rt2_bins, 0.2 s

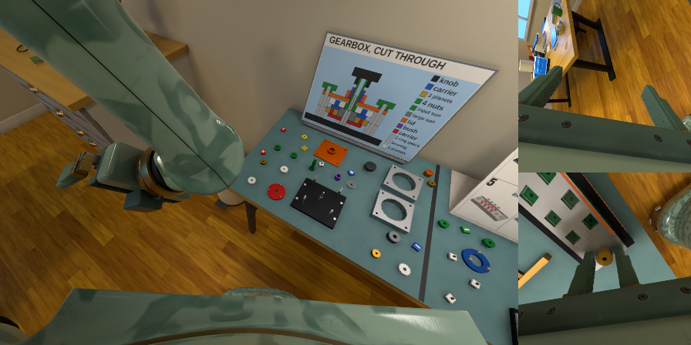R 125 -577 800, 2 1 -100, -54 84 0, 28. L 291 242 1047, 3 85 -53, 20 -52 -83, 110. Base. Camera 157 3 1312, 56 3 -83, 5 -100 0

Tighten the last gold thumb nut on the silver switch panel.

0 128 128 128 127 129 209 191 128 128 128 128 128 128 0 128 128 128
